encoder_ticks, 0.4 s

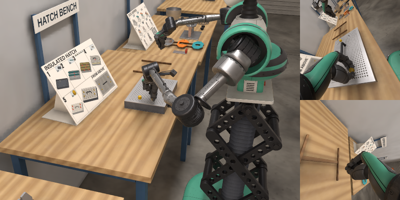R joints 57 74 -63 104 33 -82 59, 490 -478 137, -14 -35 -93, 85 -53 7, 0, tips 15 48 122, 24 51 126, 5 46 123, -10 43 56, -22 42 51. L joints 42 39 -55 109 67 -64 -23, 411 26 62, -1 0 -100, -26 97 0, 10, tips 16 -34 124, 24 -59 125, 6 -60 125, -10 -43 56, -22 -42 51. Torso joints 305. Base. Camera 61 1415 831, 22 -85 -48, -96 -26 1
2702,2892,1329,3232,2422,1114,2720,0,15,48,122,24,51,126,5,46,123,-10,43,56,-22,42,51,2525,2489,1419,3283,2810,1321,1791,10,16,-34,124,24,-59,125,6,-60,125,-10,-43,56,-22,-42,51,305,0,0,2048

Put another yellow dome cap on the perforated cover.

2702,2892,1329,3232,2422,1114,2720,0,18,72,109,19,35,118,5,36,117,-10,43,56,-21,42,52,2529,2490,1422,3288,2812,1315,1795,15,15,-31,124,24,-61,125,6,-62,125,-10,-43,56,-22,-42,51,305,0,0,2048
